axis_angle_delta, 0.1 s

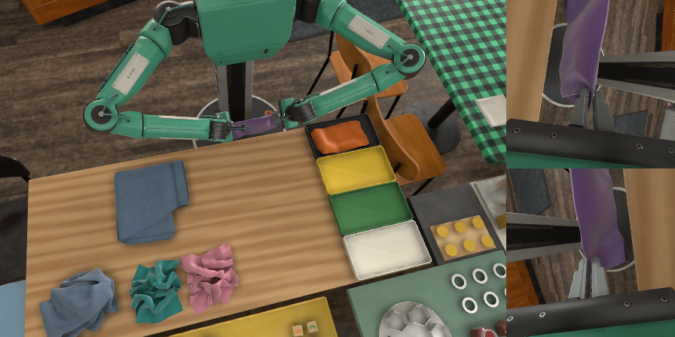R 305 -106 78, -51 34 -79, 84 0 -54, 5. L 303 81 81, -51 -35 -79, -84 1 54, 8. Base. Camera 1034 -239 1293, -39 13 -91, 25 97 3

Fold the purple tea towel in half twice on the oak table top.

right position: 1.1 0.0 -0.3; rotation: -0.59 0.81 -0.03 0.4; gripper: 0.5
left position: 1.0 0.1 -0.2; rotation: 0.15 0.99 -0.05 0.3; gripper: 0.6
base: 0.0 0.0 0.0
